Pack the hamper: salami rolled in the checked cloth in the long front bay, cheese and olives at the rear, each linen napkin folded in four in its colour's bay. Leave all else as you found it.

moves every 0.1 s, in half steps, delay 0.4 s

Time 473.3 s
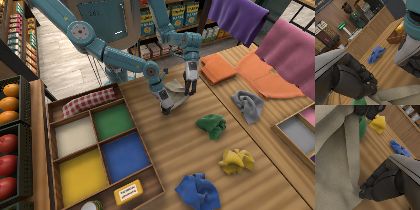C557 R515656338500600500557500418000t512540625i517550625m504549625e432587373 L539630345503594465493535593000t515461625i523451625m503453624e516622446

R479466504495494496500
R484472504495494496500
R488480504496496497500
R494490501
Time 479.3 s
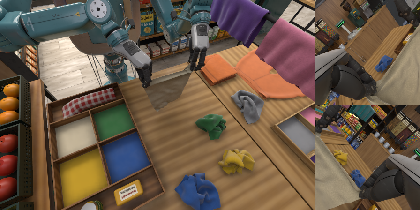C557 R494593327518597482568474432000t512540625i517549625m504549625e395561343 L536593347502597474491526596000t514462625i520452625m504451626e525607428

hold
hold
hold
hold
hold
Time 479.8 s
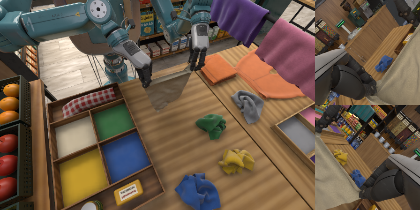C557 R494593327518597482568474432000t512540625i517549625m504549625e395561343 L536593347502597474491526596000t514462625i520452625m504451626e525607428

L500504500502506499500
R496500497 L497508499504512498500
R494500497 L496510497504520498500
R491500496 L494512497505528497500
R491500496 L491512496506530499500
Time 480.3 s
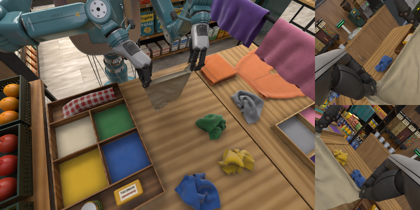C557 R494593327518597482568474432000t512540625i517549625m504549625e395561343 L536593347502597474492526596000t514462625i520452625m504451626e526607428

R490500494 L491512496506530499500
R490500494 L491514496505530497500
R491500496 L489514497505530497500
R489500497 L489514497506530499500
